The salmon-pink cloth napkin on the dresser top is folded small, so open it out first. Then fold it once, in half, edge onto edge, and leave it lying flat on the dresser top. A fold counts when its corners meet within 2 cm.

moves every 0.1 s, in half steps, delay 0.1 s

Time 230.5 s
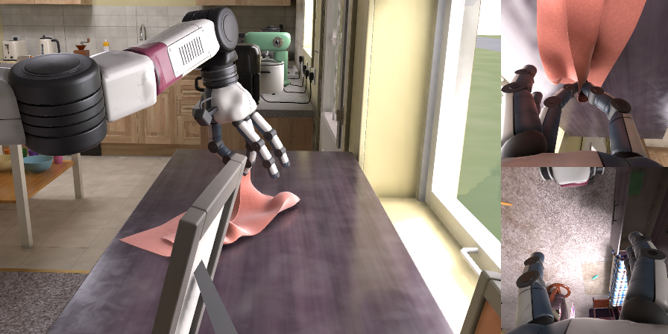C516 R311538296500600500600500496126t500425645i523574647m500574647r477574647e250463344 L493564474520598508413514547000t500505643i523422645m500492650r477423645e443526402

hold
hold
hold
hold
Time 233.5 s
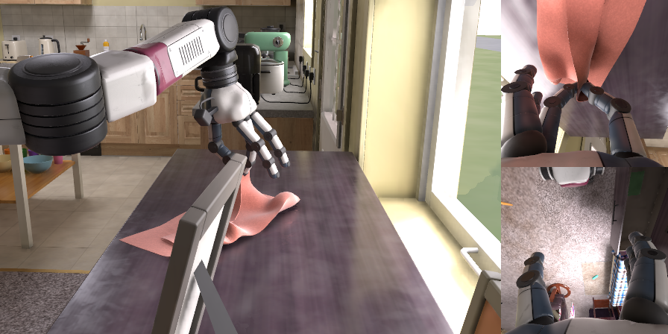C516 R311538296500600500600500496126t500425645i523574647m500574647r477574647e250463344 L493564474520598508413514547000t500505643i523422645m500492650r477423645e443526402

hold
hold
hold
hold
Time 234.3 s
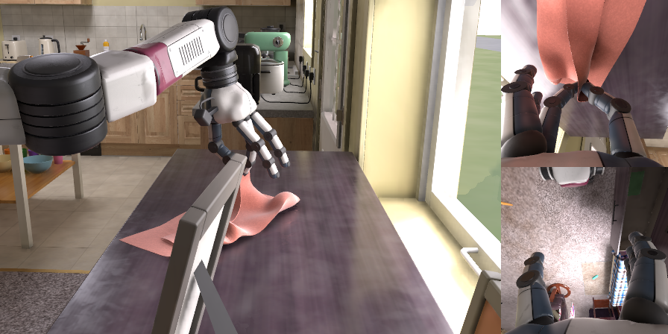C516 R311538296500600500600500496126t500425645i523574647m500574647r477574647e250463344 L493564474520598508413514547000t500505644i523422645m500492650r477423645e443526402

hold
hold
hold
hold
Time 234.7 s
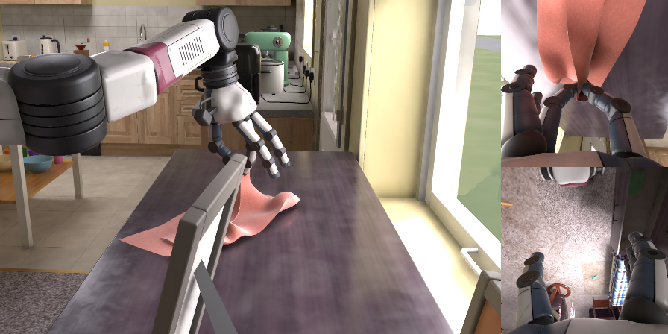C516 R311538296500600500600500496126t500425645i523574647m500574647r477574647e250463344 L493564474520598508413514547000t500505644i523422645m500492650r477423645e443526402

hold
hold
hold
hold
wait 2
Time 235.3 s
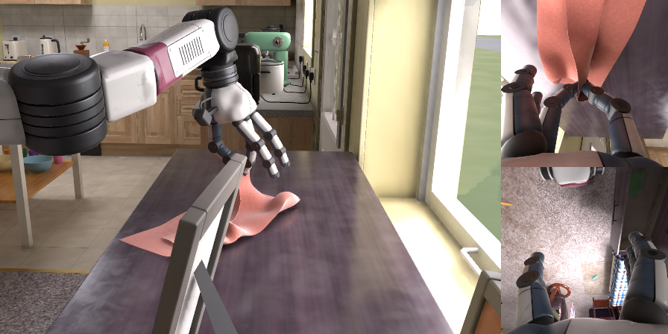C516 R311538296500600500600500496126t500425645i523574647m500574647r477574647e250463344 L493564474520598508413514547000t500505644i523422645m500492650r477423645e443526402

hold
hold
hold
hold
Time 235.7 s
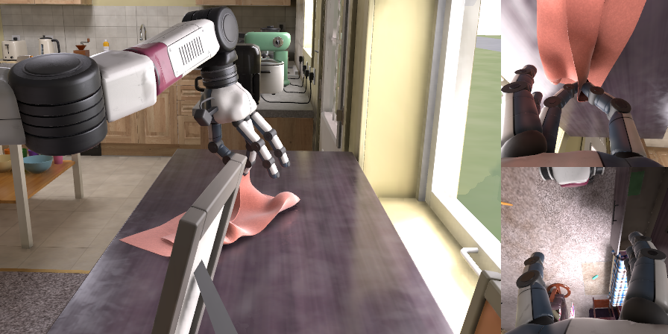C516 R311538296500600500600500496126t500425645i523574647m500574647r477574647e250463344 L493564474520598508413514547000t500505644i523422645m500492650r477423645e443526402

hold
hold
hold
hold
hold
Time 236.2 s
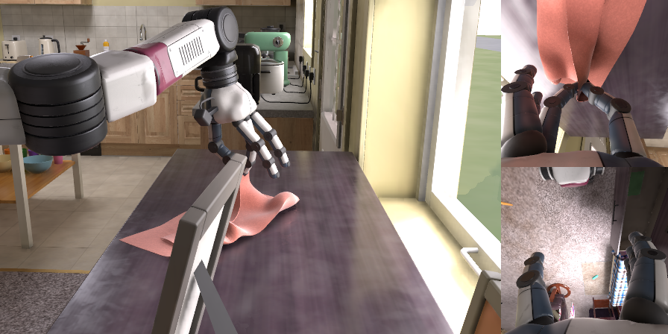C516 R311538296500600500600500496126t500425645i523574647m500574647r477574647e250463344 L493564474520598508413514547000t500505644i523422645m500492650r477423645e443526402

hold
hold
hold
hold
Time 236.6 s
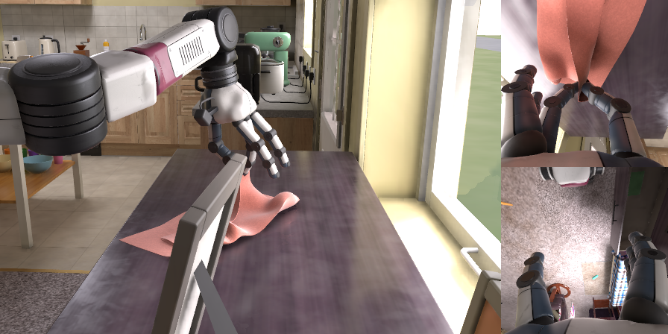C516 R311538296500600500600500496126t500425645i523574647m500574647r477574647e250463344 L493564474520598508413514547000t500505644i523422645m500492650r477423645e443526402

hold
hold
hold
hold
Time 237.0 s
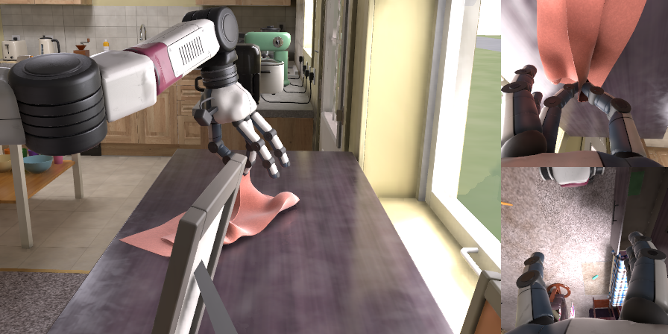C516 R311538296500600500600500496126t500425645i523574647m500574647r477574647e250463344 L493564474520598508413514547000t500505644i523422645m500492650r477423645e443526402

hold
hold
hold
hold
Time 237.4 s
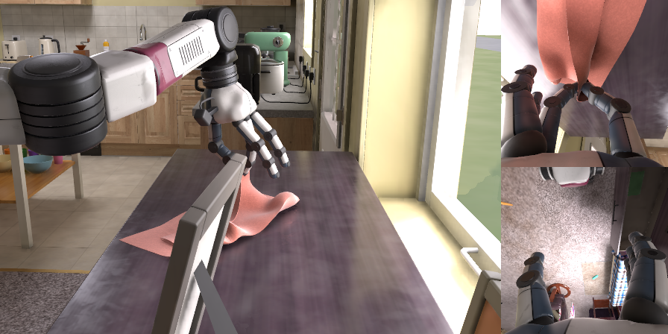C516 R311538296500600500600500496126t500425645i523574647m500574647r477574647e250463344 L493564474520598508413514547000t500505644i523422645m500492650r477423645e443526402

hold
hold
hold
hold
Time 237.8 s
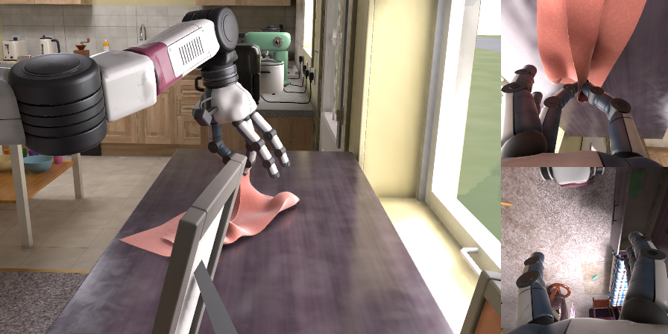C516 R311538296500600500600500496126t500425645i523574647m500574647r477574647e250463344 L493564474520598508413514547000t500505644i523422645m500492650r477423645e443526402

hold
hold
hold
hold
hold
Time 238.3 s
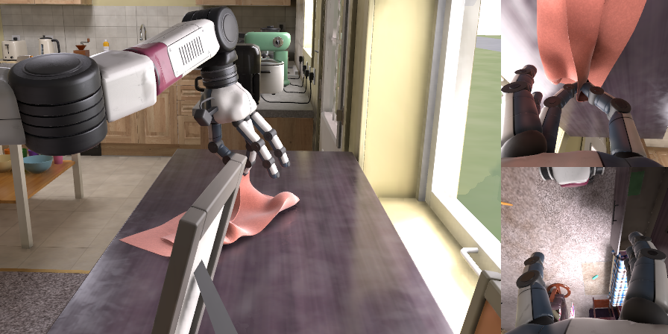C516 R311538296500600500600500496126t500425645i523574647m500574647r477574647e250463344 L493564474520598508413514547000t500505644i523422645m500492650r477423645e443526402

hold
hold
hold
hold
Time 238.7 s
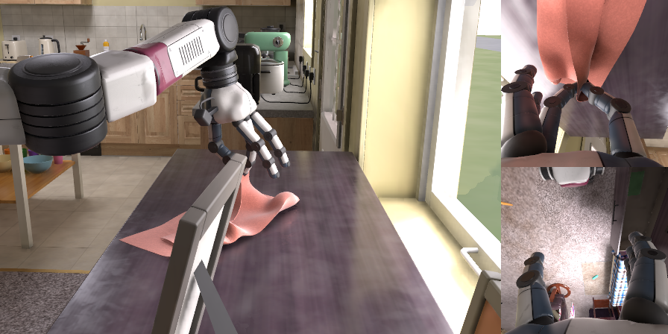C516 R311538296500600500600500496126t500425645i523574647m500574647r477574647e250463344 L493564474520598508413514547000t500505644i523422645m500492650r477423645e443526402

hold
hold
hold
hold
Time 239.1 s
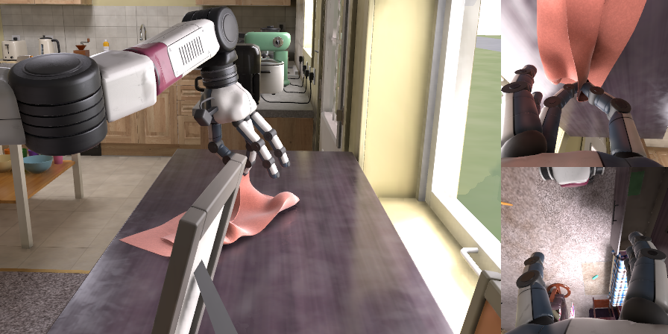C516 R311538296500600500600500496126t500425645i523574647m500574647r477574647e250463344 L493564474520598508413514547000t500505644i523422645m500492650r477423645e443526402

hold
hold
hold
hold
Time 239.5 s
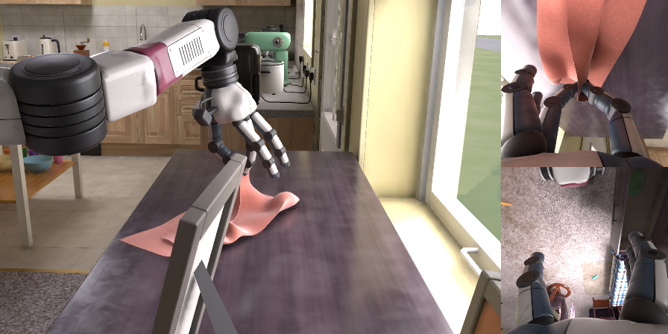C516 R311538296500600500600500496126t500425645i523574647m500574647r477574647e250463344 L493564474520598508413514547000t500505644i523422645m500492650r477423645e443526402

hold
hold
hold
hold
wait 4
